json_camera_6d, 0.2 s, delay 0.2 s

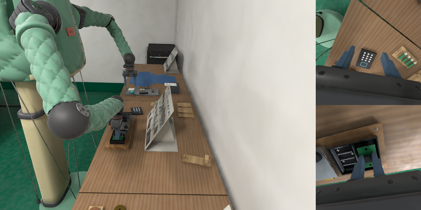R -232 180 1206, -4 91 42, 0 42 -91, 19. L -222 -164 1666, -3 91 42, 94 -12 32, 64. Base. Camera 745, 3 -91 -42
{"right": {"position": [-0.232, 0.180, 1.206], "rotation": [0.999, 0.031, 0.016, 0.002, 0.424, -0.906], "gripper": 0.019}, "left": {"position": [-0.222, -0.164, 1.666], "rotation": [-0.343, -0.404, 0.848, 0.939, -0.121, 0.323], "gripper": 0.064}, "base": [0.000, 0.000, 0.000]}

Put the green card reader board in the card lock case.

{"right": {"position": [-0.232, 0.195, 1.213], "rotation": [0.999, 0.034, 0.018, 0.002, 0.423, -0.906], "gripper": 0.000}, "left": {"position": [-0.222, -0.164, 1.666], "rotation": [-0.344, -0.404, 0.848, 0.939, -0.120, 0.323], "gripper": 0.064}, "base": [0.000, 0.000, 0.000]}
